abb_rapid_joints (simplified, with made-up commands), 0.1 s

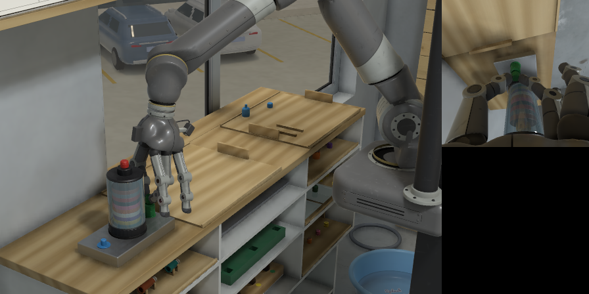R joints -27 28 26 97 -24 55 -126, 455 458 88, 5 19 -98, -97 24 0, 11, tips 0 -18 175, 30 94 176, 0 16 178, -30 95 176. Torso joints 664. Base. Camera -487 1555 812, 52 -76 -39, -82 -57 1
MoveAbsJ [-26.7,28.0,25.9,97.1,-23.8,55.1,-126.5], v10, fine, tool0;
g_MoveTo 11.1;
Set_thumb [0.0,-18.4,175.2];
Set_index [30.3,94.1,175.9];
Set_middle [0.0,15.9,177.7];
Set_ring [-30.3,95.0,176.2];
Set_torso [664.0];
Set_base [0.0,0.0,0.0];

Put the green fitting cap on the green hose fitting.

MoveAbsJ [-26.7,28.1,25.9,97.2,-23.8,55.0,-126.4], v10, fine, tool0;
g_MoveTo 0.0;
Set_thumb [0.0,-11.0,172.5];
Set_index [30.3,94.2,175.8];
Set_middle [0.0,6.2,174.2];
Set_ring [-30.3,94.8,176.3];
